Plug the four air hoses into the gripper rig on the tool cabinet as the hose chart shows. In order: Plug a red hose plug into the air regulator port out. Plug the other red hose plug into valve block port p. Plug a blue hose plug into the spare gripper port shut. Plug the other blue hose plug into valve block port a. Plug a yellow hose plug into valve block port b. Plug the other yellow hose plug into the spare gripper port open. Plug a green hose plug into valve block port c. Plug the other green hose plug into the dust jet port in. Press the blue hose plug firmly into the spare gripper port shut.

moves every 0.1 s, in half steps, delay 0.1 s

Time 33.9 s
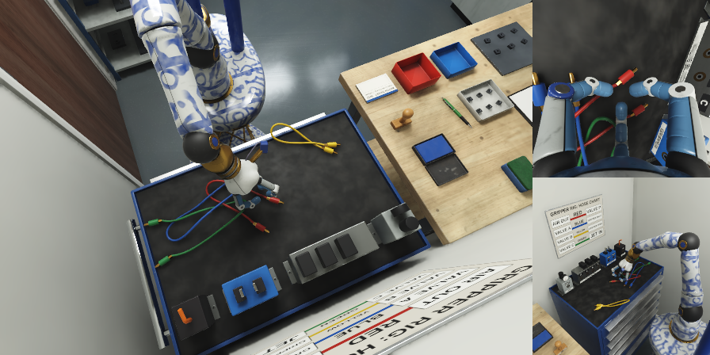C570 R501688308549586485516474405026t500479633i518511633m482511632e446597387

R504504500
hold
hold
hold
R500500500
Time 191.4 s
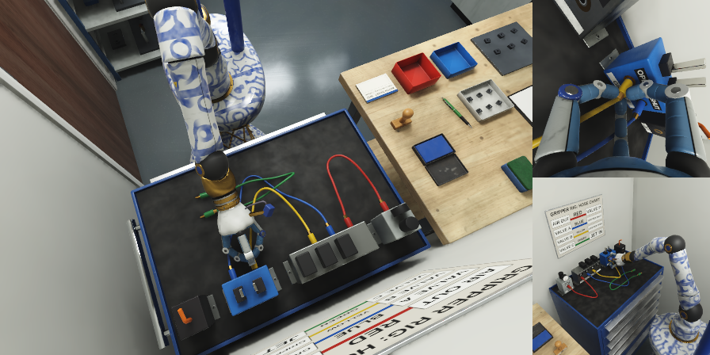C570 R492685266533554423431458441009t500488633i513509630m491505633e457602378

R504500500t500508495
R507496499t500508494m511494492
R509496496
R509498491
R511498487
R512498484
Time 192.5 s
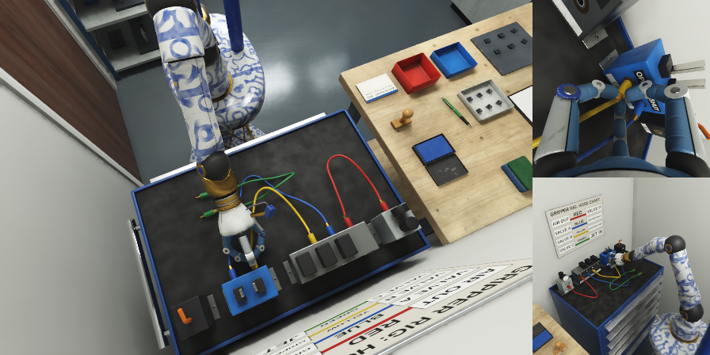C570 R493685266533555423431458441010t500486633i512508629m489503632e457602377

R511500479
R512502479
R514504480
R514502480
R513500482
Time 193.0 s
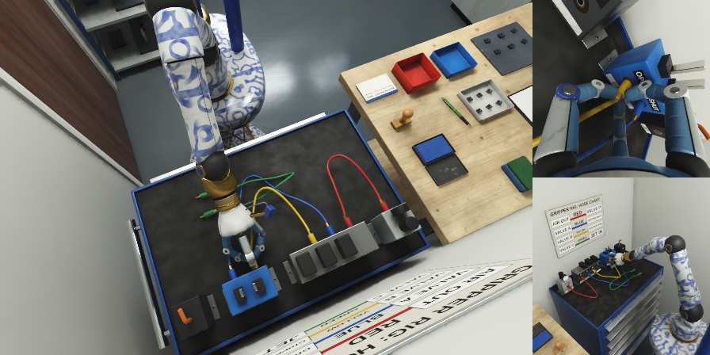C570 R493685266533554423431458441010t500486633i512507629m489503632e457602377

R510498489
R506498496
R505498503
R503500504
R504498502
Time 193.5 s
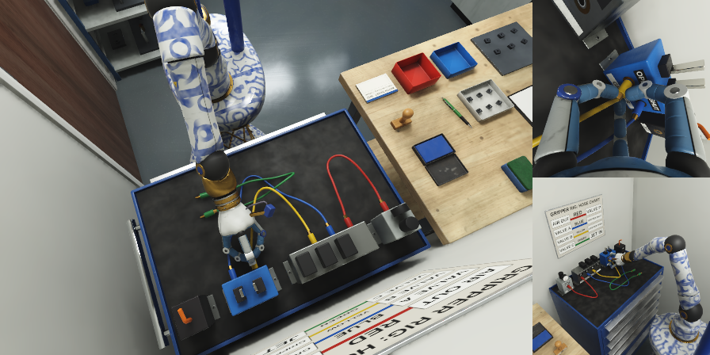C570 R493685266533554423431458441009t500487633i512509630m490504633e457602378

R504498502
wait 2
R504496500
R507494499
R509492496
R509494491500500500500
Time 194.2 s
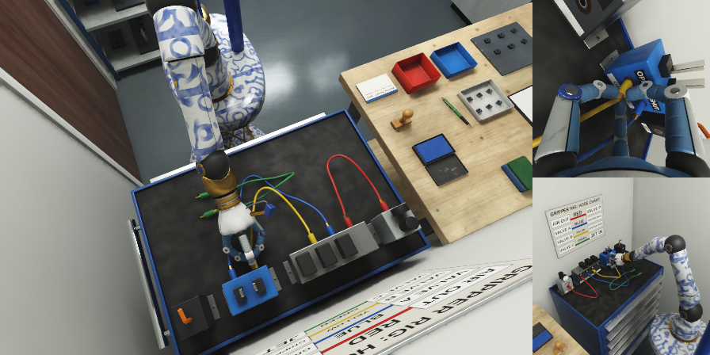C570 R493685266533555423431458441009t500488633i511509630m490504634e457602378

R511494487
R512494484
R517494479
R521494477
R518492478
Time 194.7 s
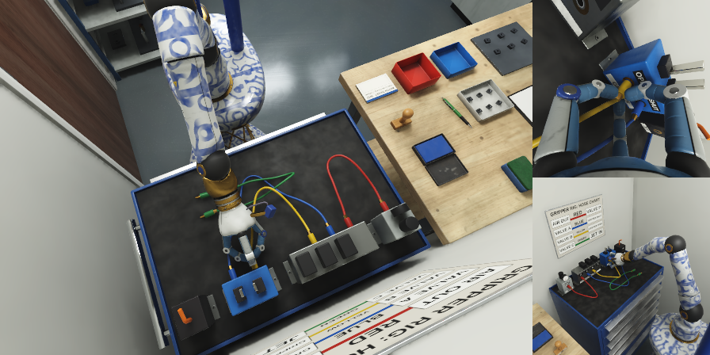C570 R493685266532555423431458441010t500486633i511508629m488503632e457602377

R516490477
R512492477
R512496477
R514498476
R518500478
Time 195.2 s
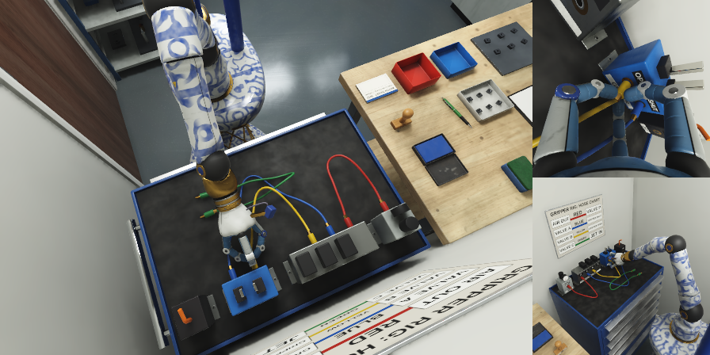C570 R493684265533555423432458441010t500486632i510507629m488502632e456602377

R518498478
R515496479
R511496487
R507496499
R505496503
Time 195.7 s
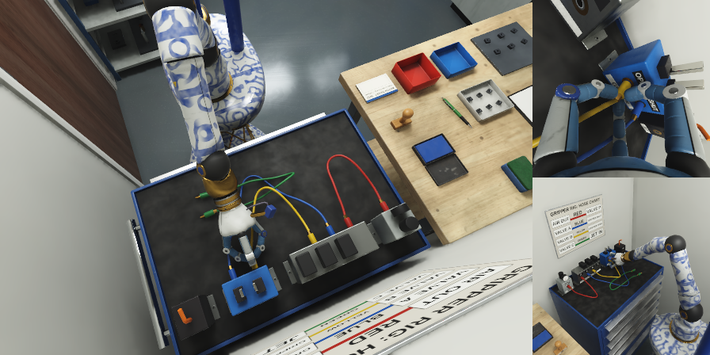C570 R493684266533555423431458441010t500486633i510508629m488503633e457602377

R503496504
R503496504
hold
hold
R505496498
R507496495
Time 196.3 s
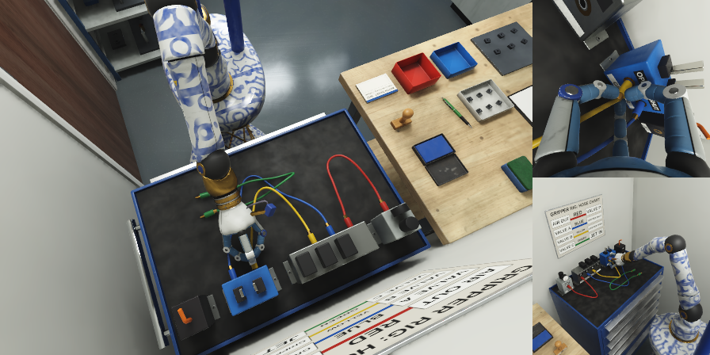C570 R493685266533555423431458441009t500488633i511508630m489505634e457602378

R508496488
R510498485
R512498481
R513498478
R513498478
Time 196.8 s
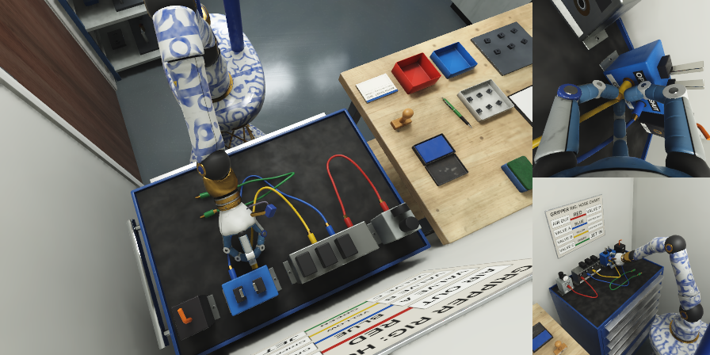C570 R493685266533555423431458441009t500487633i510507629m488503633e457602377

R514498476
hold
hold
R507500486
R502502492
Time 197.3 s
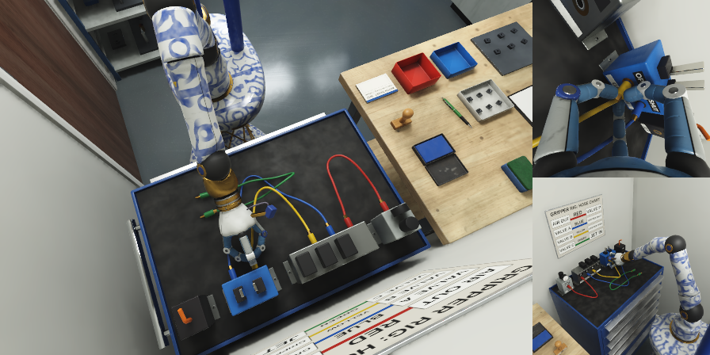C570 R493685266533555423431458441009t500486632i510507628m488503633e456602377

R500504491
R501506489
R501506485
R503506481
R504506482
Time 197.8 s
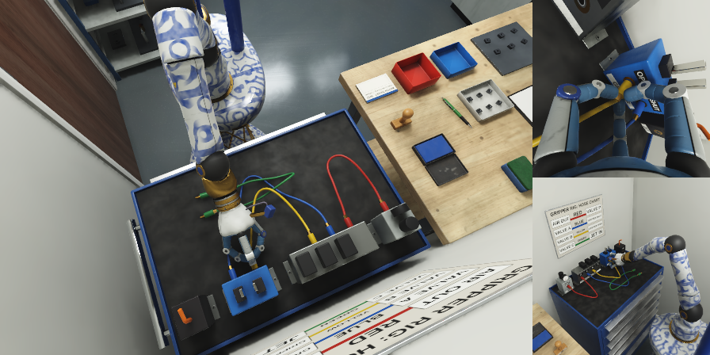C570 R493685265533555423431458441009t500487633i511506628m489503633e456602377

R507506481
R510502480
R510500480
R506500483
R504498484
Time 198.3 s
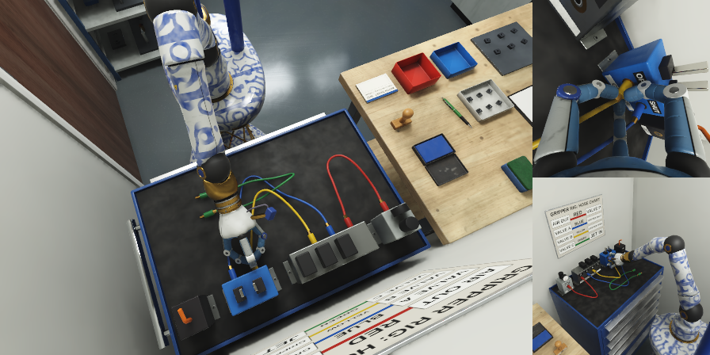C570 R493685264533555423431458441009t500487633i511506628m489503633e457603376

R504500484
R504502484
hold
R505504485
hold
hold
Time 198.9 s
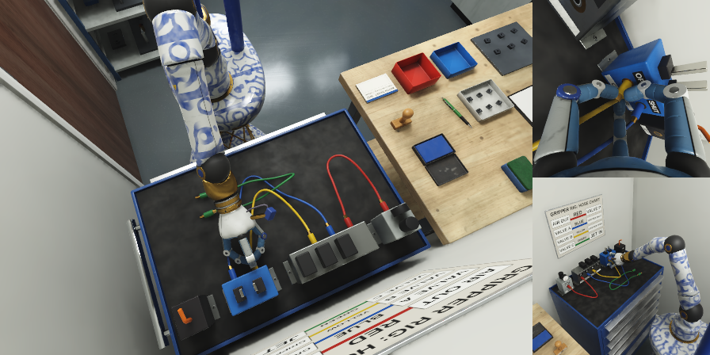C570 R493685264533555423431458441009t500487633i511506628m489503633e456603376

R504502493
R500500500
R497500505e504496506
R496500507e504496506
Rt500508495i496497498m512495492e502498505
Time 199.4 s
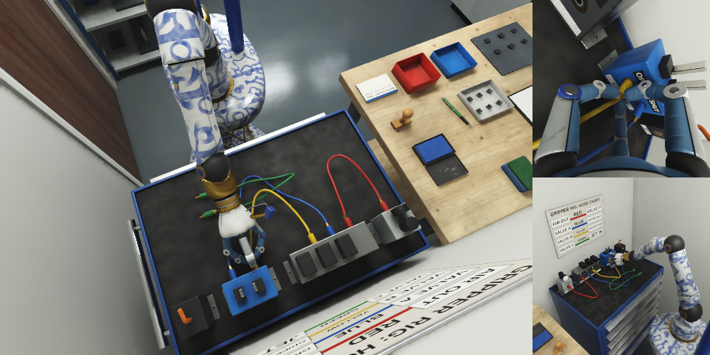C570 R493685265533554423431458441009t500488633i512507630m490505634e457602377

R496500504m512494491
Rt500508494i494496497
Rm513493491
Ri494496497m512493491
Rt500504496i497498499m508496493
R497500505t500496498i502501501m499501496
Rt500491500i506503502m492505498
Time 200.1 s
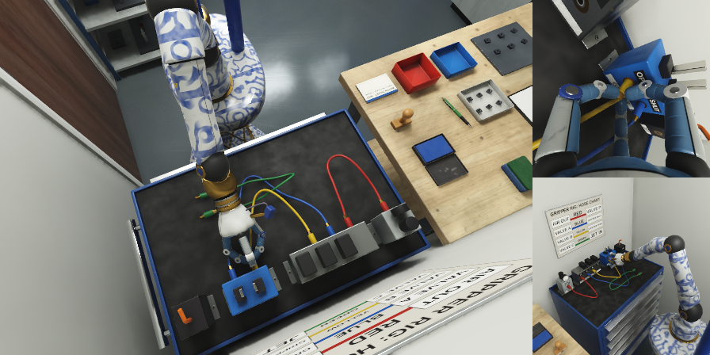C570 R493685265533554423431458441009t500488634i512507630m490505635e457602377

Rt500491500i506503502m491505498
R496500503t500493500m490505501
Rt500498499m492504501
Rm493503501
R496500503t500501500m494502501
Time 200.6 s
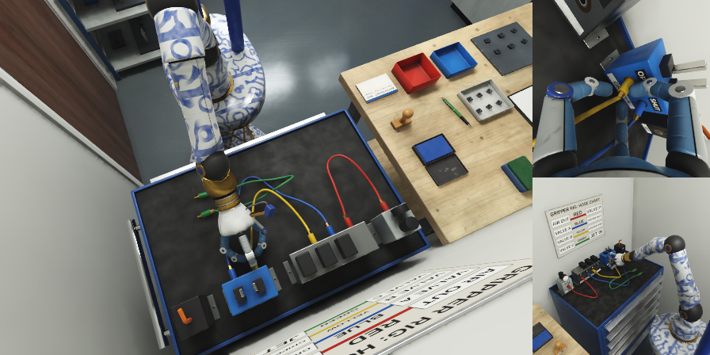C570 R493685266533554423432458441026t500478633i518510632m483511632e457602378

R495500506
R492500512
R490500515m496500502
R490498520
R489490521
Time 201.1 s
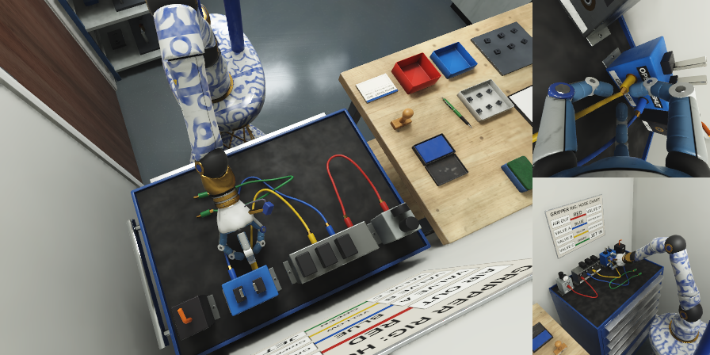C570 R491685268533554423432458441027t500479633i518510632m480512632e457601380

R488484525
R488474525t500501499m498500501
R488470523m499500500
R493478514t500502498m502499500
Rm503499499
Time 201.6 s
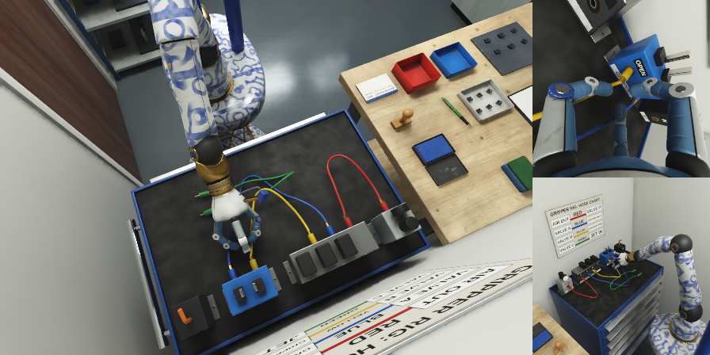C570 R489680274533554423431458441028t500479633i518510632m478511633e454597387

Rm503499499
R500500500
R501498503502500501500t500499501
R501496507506502501500m501500500
R498488508510504503500
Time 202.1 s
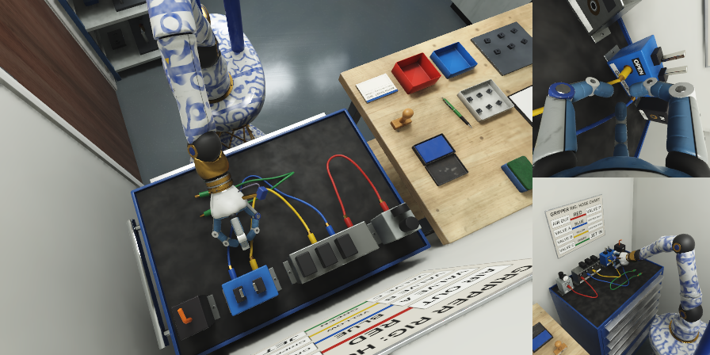C570 R489679275533555423431458440026t500479632i518510632m481510633e453597388

R496492509511504505500
R497494510511504505500
R493476510512510504500e419508497
R483458521518524504500e437502509
R484460532524538505500e486494520
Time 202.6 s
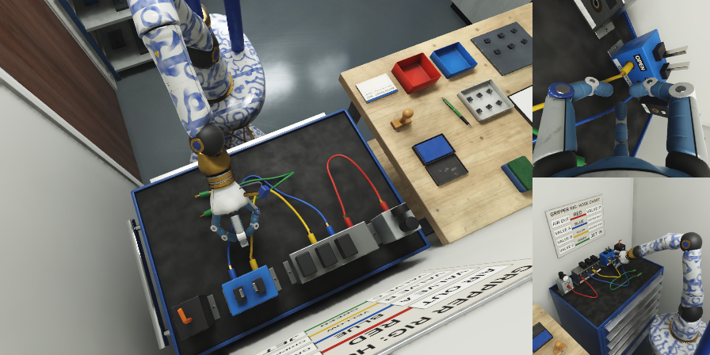C570 R486675278524565428428462442026t500479633i518510632m482510633e438597389

R488476538522550504500e526490520
R486490533517556502500e542492510
R481496529513562500500e539496497
R482502527512564499500e529504481
R482504527510566498500e523510471
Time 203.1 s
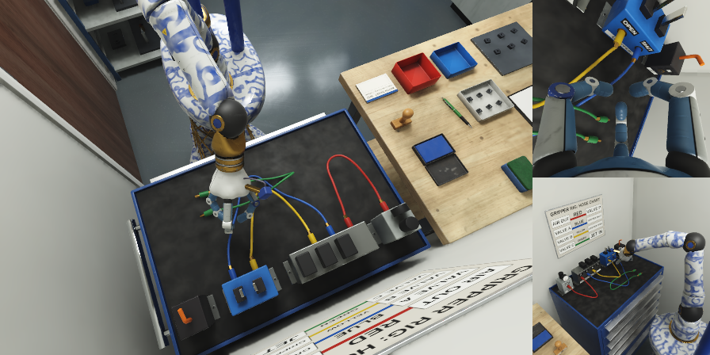C570 R480671287489577437408468477026t500479633i518510632m482510633e446596390

R483508525508564497500
R483510525508564497500
R483510525507564495500
R482510522507564495500
R482510522507562495500
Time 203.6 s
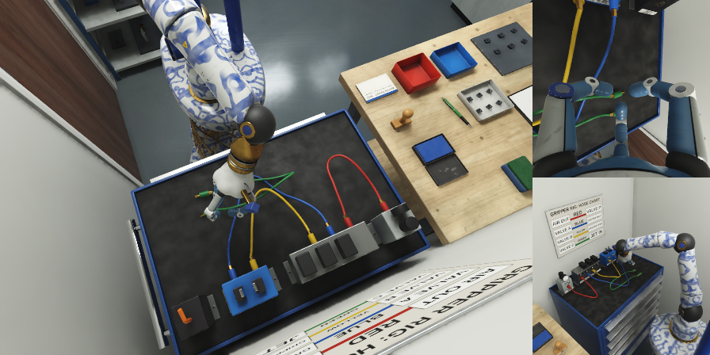C570 R474673294461582459409472532026t500479633i518510632m482510633e451600381

R485514521504556496500
R486514520504548496500e527510482
R489510513502536496500e540502500
R494506508501524498500e540498509
R496502504501514498500e530498508
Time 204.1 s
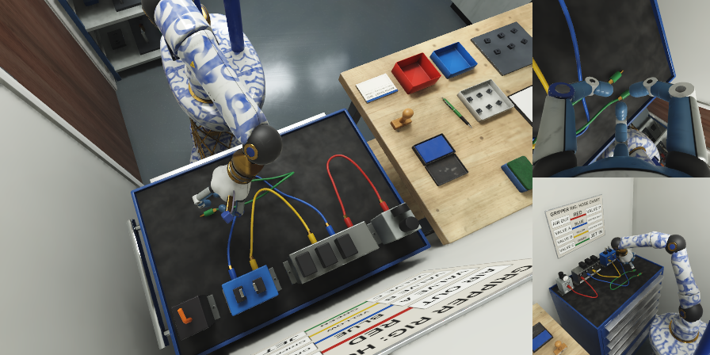C570 R469676300451585482430474567026t500479633i518510632m482510633e459602378

R496500503501506498500
R499500502500502500500
hold
hold
hold
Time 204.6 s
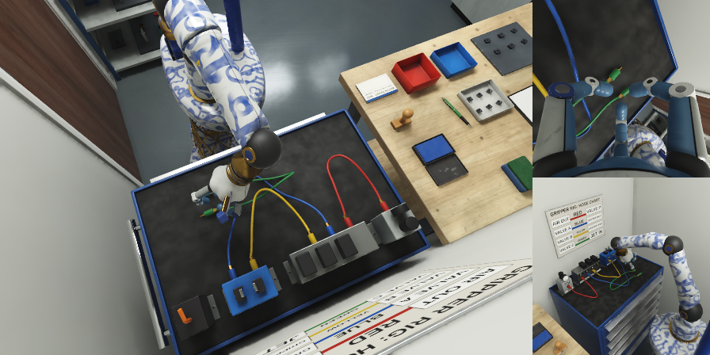C570 R469676300451586485434474570026t500479633i518510632m482510633e460602378

hold
R487504494502494496500
R478510491503488490500
R481524493502490492500
R490536497502494496500
R498542499
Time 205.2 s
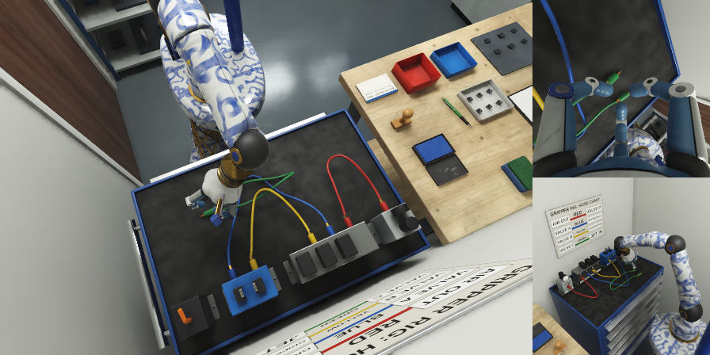C570 R466680299456588483428476565026t500479633i518510632m482510633e458601378

R500540500
R500540500
R500540500
R500538500
R500530500
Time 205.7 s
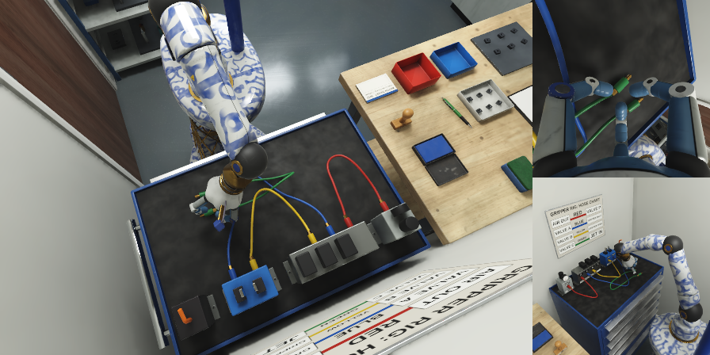C570 R465692299456588484428476565026t500479633i518510632m482510633e459604375

R500524500e510504498
R500518500e513502502
hold
hold
R500504500500500500500i500500501
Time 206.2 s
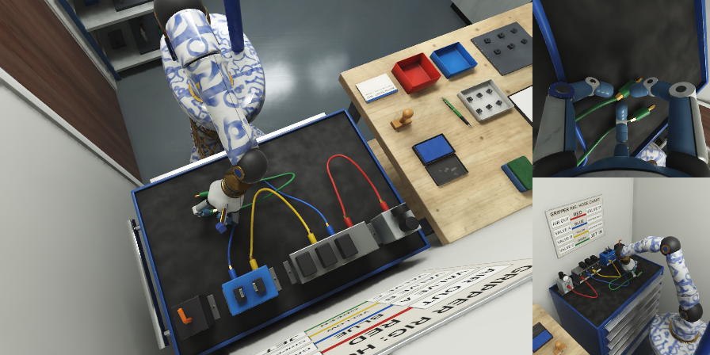C570 R466696299456588483428476565026t500479632i518511632m482511632e461604374

hold
hold
hold
hold
Rt500502500i498499500m501498500
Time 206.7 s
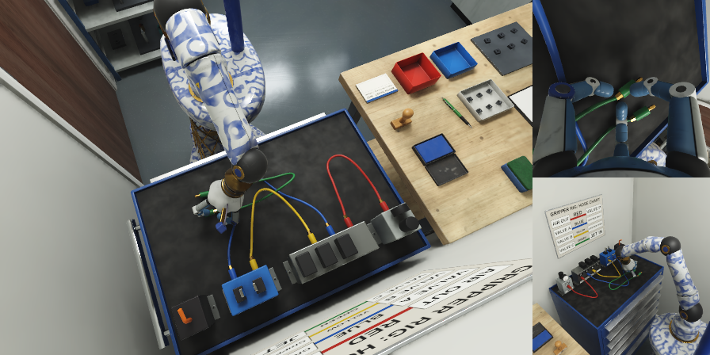C570 R466696299456588483428477565026t500479632i519511633m482511632e461604375

R500506500t500504500i496498500m504497500
Rt500504500
R498508499t500504500i496498500m504497500
Rt500504500m504497500
Ri496498501m504498500
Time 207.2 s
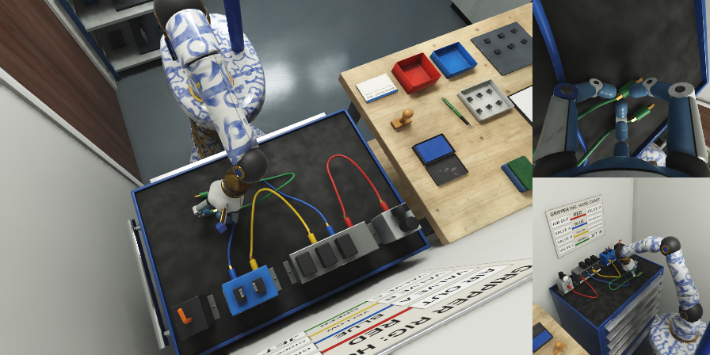C570 R466696299456588483428476565017t500485632i517510632m487507633e461604374

R500508500t500503500i501500501m504498500
Rt500504500m504498500
Rt500504500m500499500
Rt500500499m501499499
R497508501t500502498i496497499m505496497
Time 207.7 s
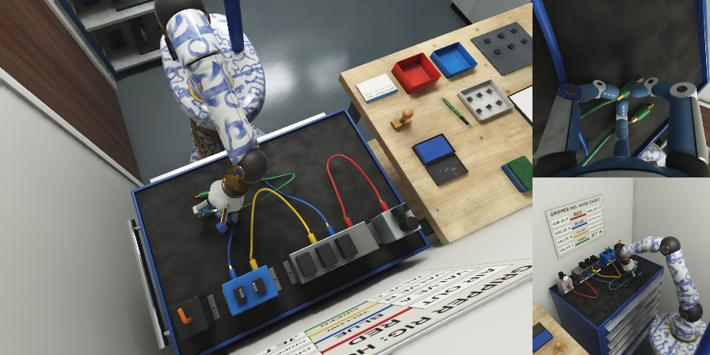C570 R466696299456588483428476565015t500488633i519511631m490507633e461604374

R497506501t500505496i492495497m508494494
R498500499t500507496i491494496m510494493
R498496499i491495496m509494493
R498492499
R500488500t500504498i498499501m507494495
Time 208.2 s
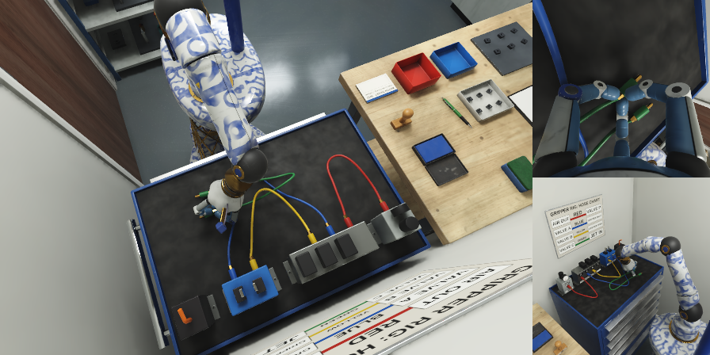C570 R466696299456588483428476565007t500489632i512506628m491507632e461604375

R500488500t500502499i502501503m505495497
R500490500t500503498i501501502m506495496
R500490500t500504498i500500501m507494495
R500488500
R500488500
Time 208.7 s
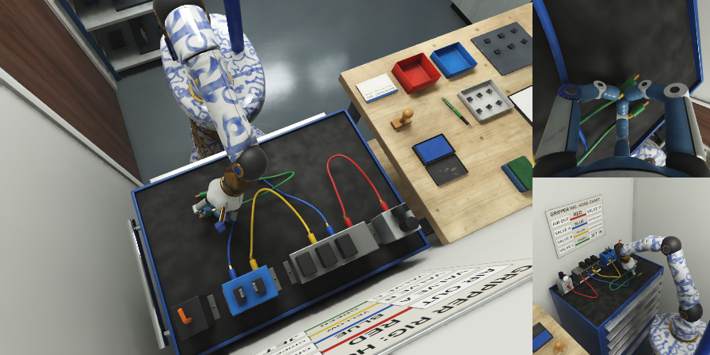C570 R466693299456588483428476565008t500489632i512507630m492507633e460603376

R500490500t500505497i498499499
hold
R500498500
R500498500
hold
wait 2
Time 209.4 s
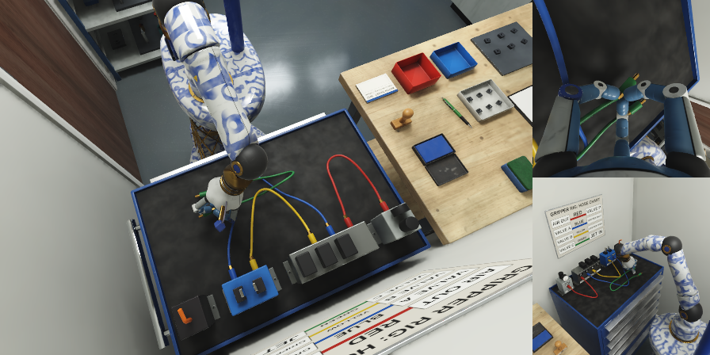C570 R466691299456588483428476565007t500489632i511506629m492507633e460603376

R498484504498496504500
R498466508496488507500
R498448513496480509500
R496438512495474511500
R496434507494466513500
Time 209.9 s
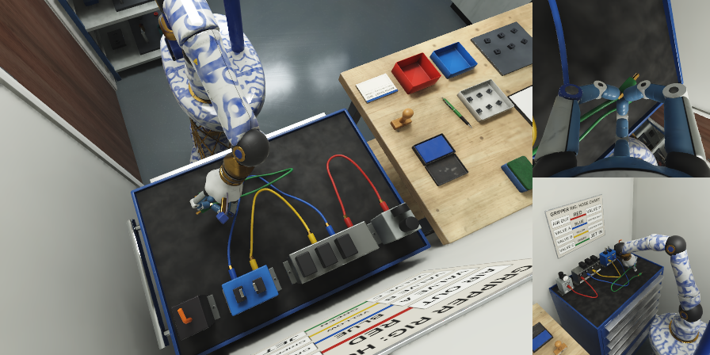C570 R465683300454585476422474557007t500489632i511506629m492507633e460600382

R499432502495456511500
R500438500496452507500
R502444496495452506500t500506497m508493494
R505452494496452504500t500506496i498499499m509493493
R508456493496452503500t500507496i497498499
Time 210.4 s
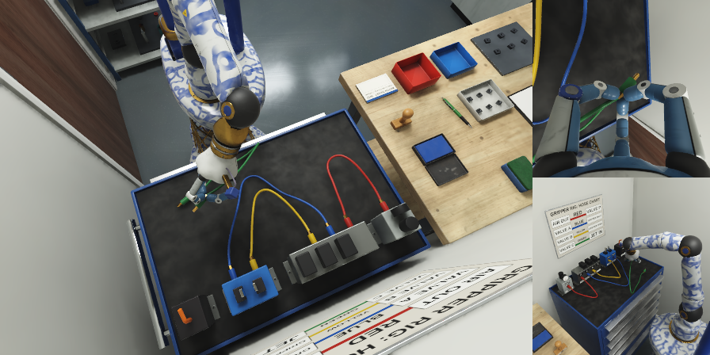C570 R466665299464579451407469518007t500489633i511506629m492507633e456592402

R513462491496452503500m510492492
R519466489497452501500t500508495i497498499
R529474487497452501500m510491492
R538482486498450499500
R554494486498452499500
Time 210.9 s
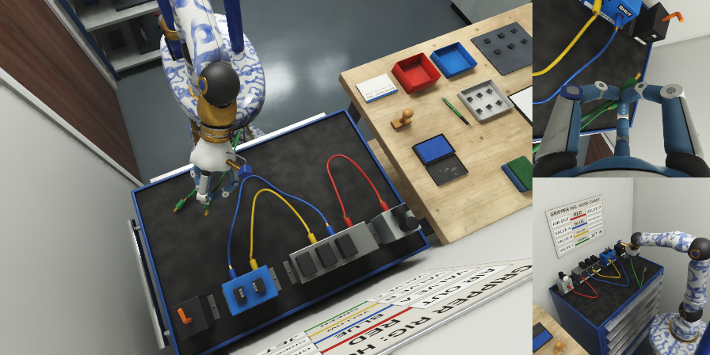C570 R473657296489577438408468476004t500490633i508504627m493508634e454591410

R565504486501452498500
R575514488503456499500
R579522490504462500500
R577532494504466500500
R572538494504468500500
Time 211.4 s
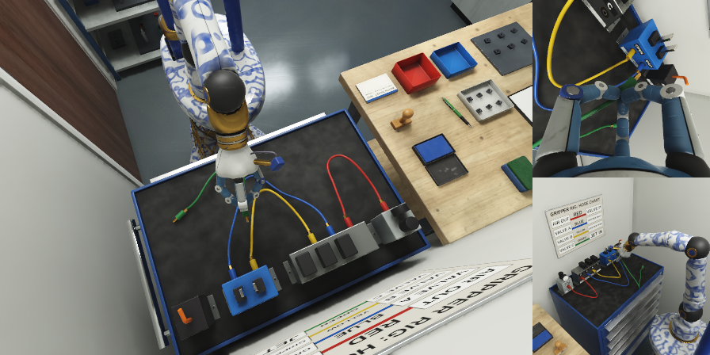C570 R494661293513579440424469443004t500490633i508504627m493508634e455592404

R568548494504474500500
R562556493506480501500
R551564492510488503500
R539568488512498504500
R531564478510502503500t500507496i500500501m509491493
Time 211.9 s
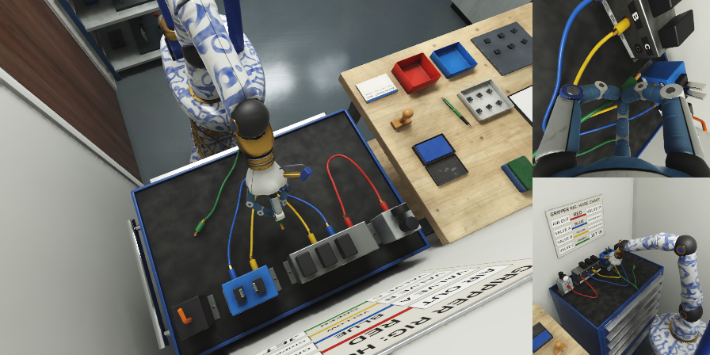C570 R509677291519584448434472430004t500490633i508504627m493507634e459596390

R524550470506504501500t500506496i501501501m508492493
R517534470t500507496i500500501m509491493
R514520476t500508495i499500500m510491492
R507508481t500507495m509491492
R505500485t500506496i500501501m508492493
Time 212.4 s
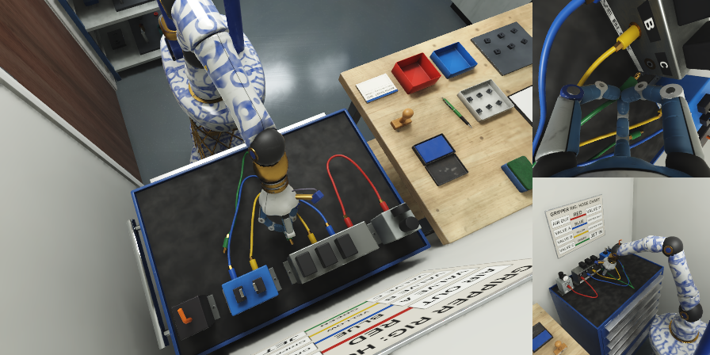C570 R514686284518585451433474431003t500490633i508504628m493508634e463602379

R504498491
hold
R501500498
hold
hold
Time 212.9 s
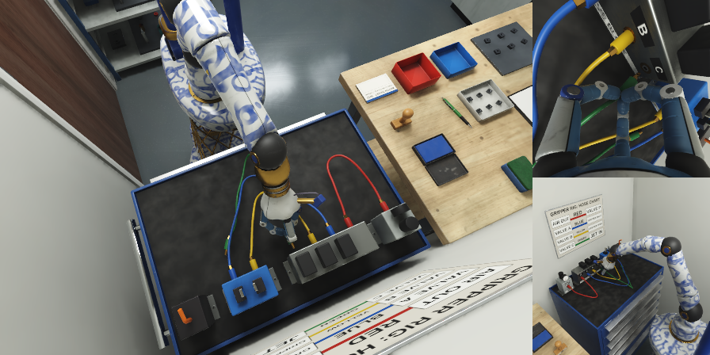C570 R514686282518585451433474431003t500490633i508504628m493508634e464602378

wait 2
R501498498
R502496496
R503496495e496504491
R504496493
R504498493
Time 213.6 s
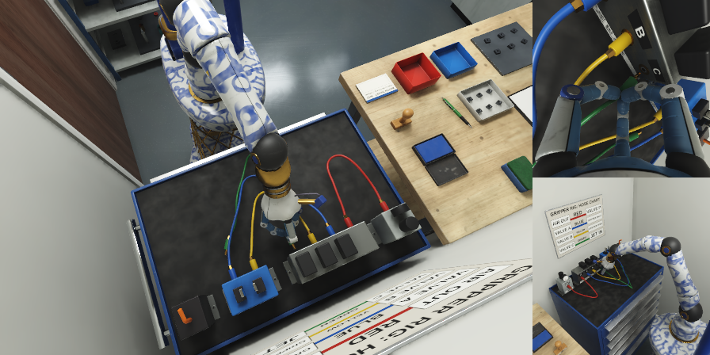C570 R515685282518585451433474431003t500490633i508504628m493508634e463603377

R504498493
R504500493
R504500493498498499500
R505500494496496498500
R505500494494494499500
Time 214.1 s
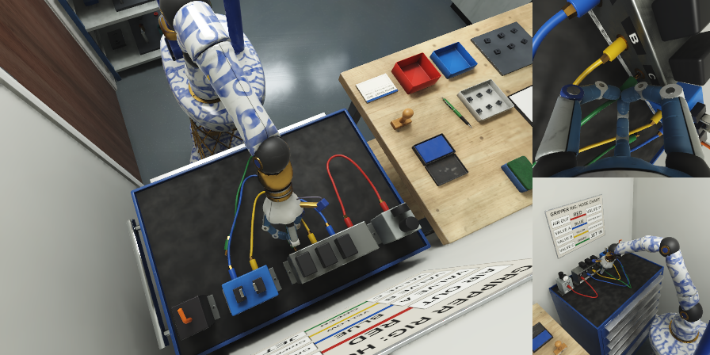C570 R516685280519585450434474430003t500490633i508504628m493508634e463604376

R506500492492492498500
R508500493491492496500t500507495i500499500m510491492
R509500491491496496500t500508495i499499500
R510500489491498496500i498499499m512490491
R510498489489498495500i498499499
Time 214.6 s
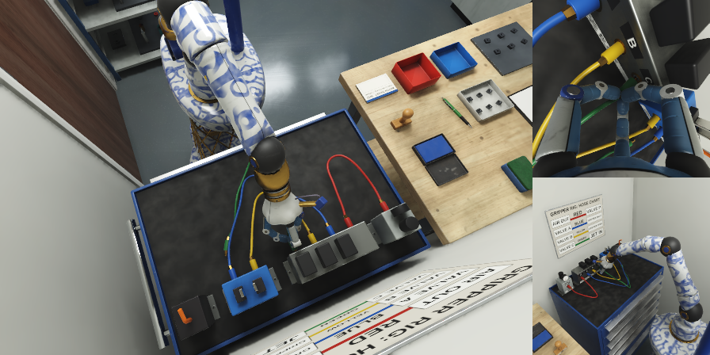C570 R517685278523580445436470429004t500490633i507504628m492508634e463603377

R512500486491498496500t500509494
R513500482493498496500
R512500479493500496500
R511502483
R509500487
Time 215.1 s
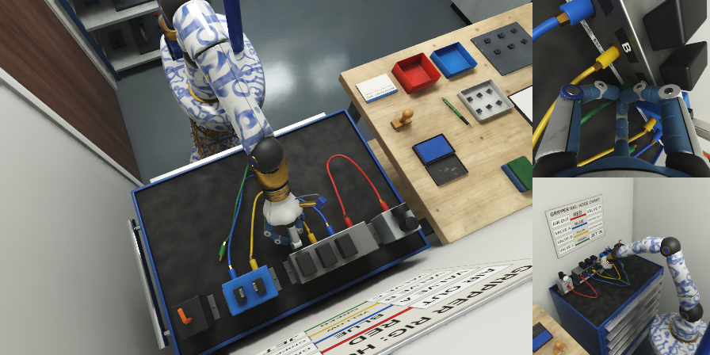C570 R518685277525576440435468431003t500489634i506504628m491507634e464603377

R505500494
R502500501
R501500507
R498500508
R499500506
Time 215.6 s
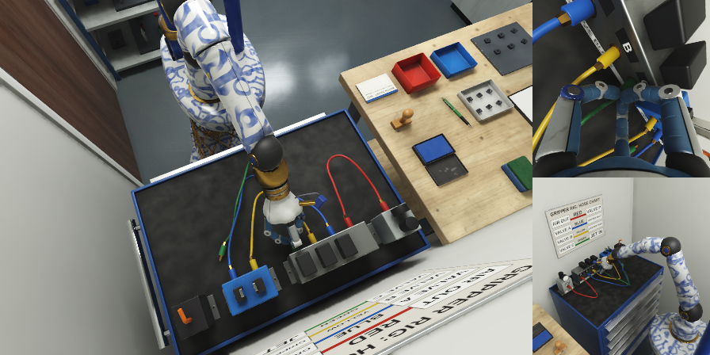C570 R518685277526575439435467432003t500490634i506504628m492508635e464602379

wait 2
R499498506t500507495m511490491
R498498508t500500497i504502502m502495494
R496498512t500491499i510505504m493501497
R494498517t500488500i511506505m490503498
R491498522t500489499i508505503m489503499
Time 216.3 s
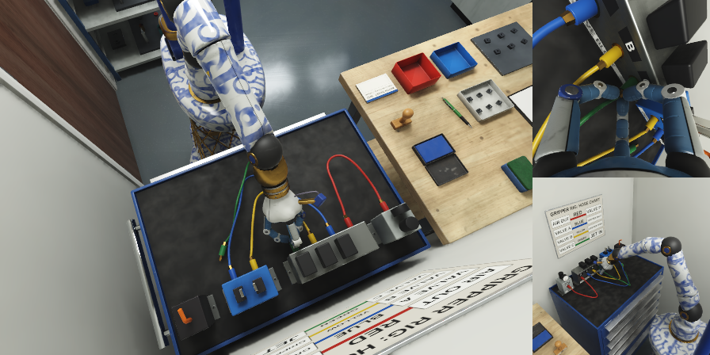C570 R517685279526575439435467431015t500484633i514508631m487508632e463601380

R490498520m494502500
R490492520t500499499i502501500
R491484522
R490474524
R492470521
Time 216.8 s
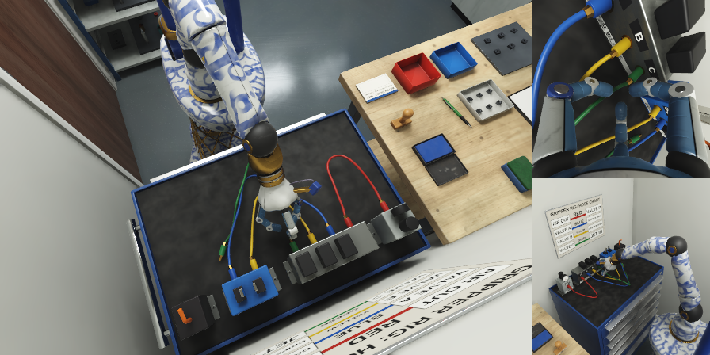C570 R514681285526575439435467431026t500479632i518510632m481510632e461598386

R496480513
hold
hold
hold
R480490499502508501500
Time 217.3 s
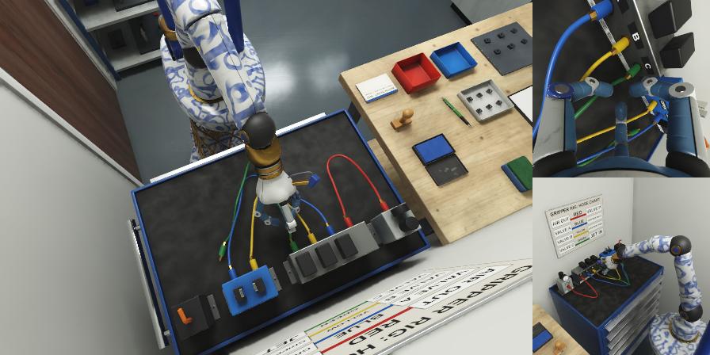C570 R514679287526575440435467431026t500479632i518510632m481510632e460597388

R460482496505518503500
R438480494508528502500
R421486492510538503500
R407490489512544504500
R401492489513548502500
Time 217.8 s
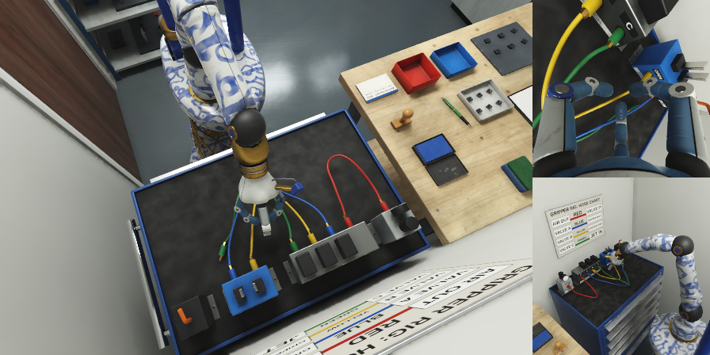C570 R496675285508580441419471449026t500479632i518510632m481510632e460596392

R401496489513546502500
R413498490511542501500
R436504493508532502500
R456510494504522500500
R475508496503512499500
